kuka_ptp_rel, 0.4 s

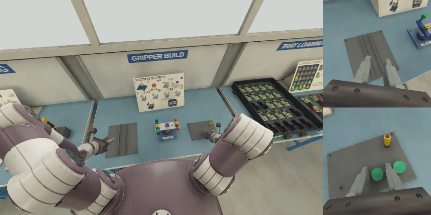R joints 53 37 83 55 133 38 5, 370 -432 32, 66 -11 -75, -16 -99 1, 40. L joints 42 12 53 120 -66 -43 173, 341 255 200, 58 -31 -75, -48 -88 -1, 32. Torso joints 905. Base. Camera 15 -12 893, 60 -9 -80, -15 -99 0

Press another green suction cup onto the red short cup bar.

R: PTP_REL {A1 0.06, A2 -0.03, A3 -0.06, A4 0.05, A5 -0.12, A6 -0.06, A7 0.07}
R: GRIP(0.0)
